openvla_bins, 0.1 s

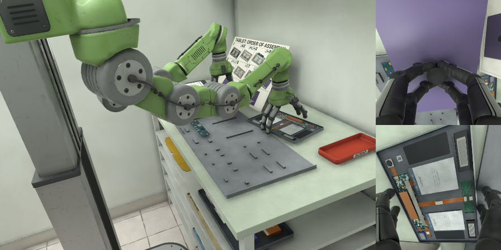R 373 -10 1068, 24 85 47, -92 36 -18, 126, tips 18 -83 141, 18 83 142, -18 82 142, -18 -83 141. L 157 -136 1200, 17 90 41, 97 -23 11, 4, tips 21 6 144, 18 -14 143, -18 -7 146, -18 3 146. Base. Camera 540, -12 -89 -45

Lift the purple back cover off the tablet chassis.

130 127 128 128 128 128 255 128 128 128 128 128 128 128 128 128 128 128 128 128 128 128 128 128 128 0 128 128 128 128 128 128 128 128 128 128 128 128 128 128 128
